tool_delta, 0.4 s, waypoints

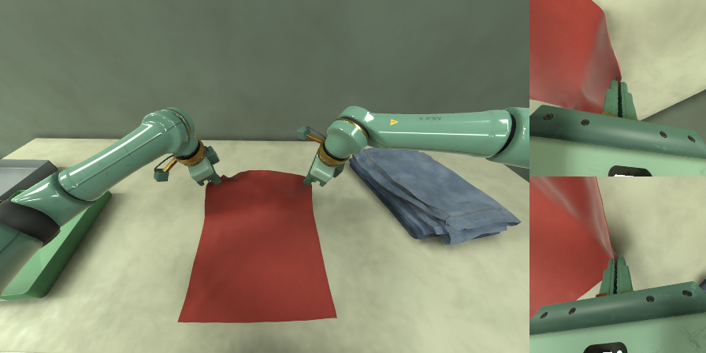R 131 384 361, -20 95 26, 43 -15 89, 2. L -146 384 363, 20 95 25, -43 -15 89, 3. Base. Head 0 46. Camera 1307, 0 72 70, 100 0 0

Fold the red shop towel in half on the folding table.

R492474467497511488498 L507473466496489513502 B500500500 E500500
